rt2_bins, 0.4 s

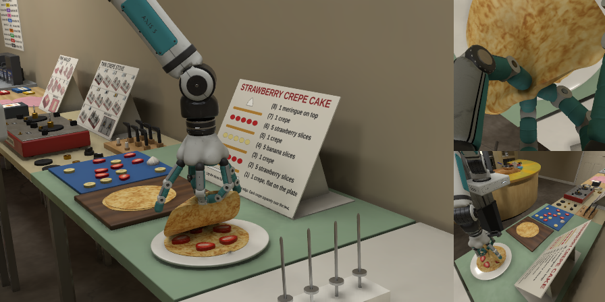R 458 -360 97, 0 1 -100, -19 -98 -1, 4, tips 0 -10 131, 93 -30 143, 8 7 133, -7 7 133, -93 -30 143. Base. Camera -314 -1355 544, 62 74 -26, 75 -65 -6

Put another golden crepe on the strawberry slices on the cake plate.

0 123 100 94 128 128 128 255 128 128 128 128 128 128 128 128 128 128 128 128 128 128 128 128 128 128
